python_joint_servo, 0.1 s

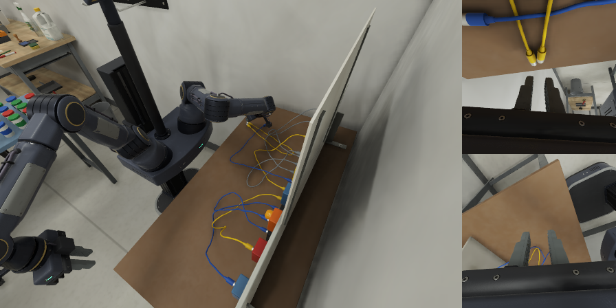R joints 26 17 -39 71 14 89 -132, 315 -564 1072, 11 28 -96, -93 38 1, 25. L joints -35 83 -87 108 -145 -68 -78, 302 363 867, -58 26 -77, -41 -91 0, 16. Torso joints 513. Base. Camera 753 -469 1652, -39 53 -76, 85 53 -6
right.servo_j([0.462, 0.296, -0.679, 1.236, 0.251, 1.560, -2.302])
right.gripper.move(0.025)
left.servo_j([-0.603, 1.444, -1.515, 1.878, -2.532, -1.193, -1.355])
left.gripper.move(0.016)
torso.move(0.513)
base.move(0.000, 0.000, 0.000)

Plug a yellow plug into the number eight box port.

left.servo_j([-0.607, 1.399, -1.501, 1.911, -2.483, -1.135, -1.386])
